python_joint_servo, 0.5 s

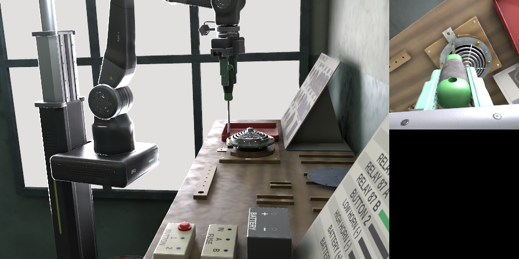R joints 0 20 80 1 79 -166, 507 -63 224, 0 1 -100, 24 97 1, 31. Torso joints 424. Base. Camera 893 -1253 378, -38 90 -23, 92 38 -4
arm.servo_j([0.000, 0.355, 1.404, 0.009, 1.383, -2.897])
arm.gripper.move(0.031)
torso.move(0.424)
base.move(0.000, 0.000, 0.000)

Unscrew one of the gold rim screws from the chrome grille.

arm.servo_j([-0.001, 0.351, 1.394, -0.002, 1.399, -2.394])
arm.gripper.move(0.021)
